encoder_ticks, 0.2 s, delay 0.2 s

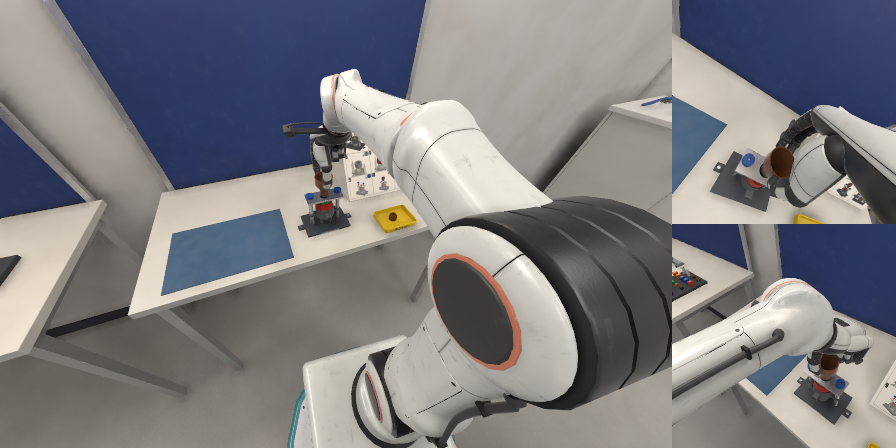R joints -1 -7 104 -15 53 -13, 600 26 195, 0 0 -100, 100 0 0, 49, tips 21 29 176, 34 99 178, 9 100 178, -14 60 80, -31 59 72. Torso joints 364. Camera 19 136 592, 68 -17 -72, -25 -97 0
2041,1966,3236,1881,2655,1900,49,21,29,176,34,99,178,9,100,178,-14,60,80,-31,59,72,364

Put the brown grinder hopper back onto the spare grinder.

2040,1967,3239,1882,2650,1903,35,22,44,174,33,90,176,9,94,176,-14,61,80,-30,59,72,364
